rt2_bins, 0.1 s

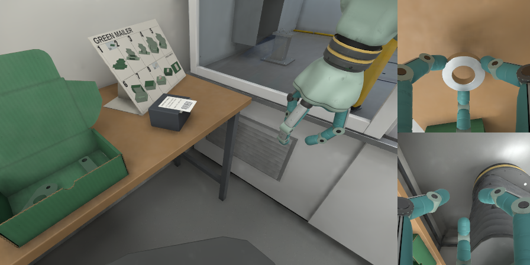R 368 -253 168, 16 6 -99, -98 9 -15, 44, tips 0 -30 146, 26 15 147, -26 15 146. L 317 541 49, 0 0 -100, 59 81 0, 48, tips 0 32 146, 28 -16 146, -28 -16 146. Base. Camera 108 -13 405, 77 -13 -62, -17 -99 0

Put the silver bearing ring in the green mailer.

0 128 128 128 128 128 128 177 128 128 128 128 128 128 128 128 128 128 127 129 128 128 128 194 128 128 128 128 128 128 128 128 128 128 128 128
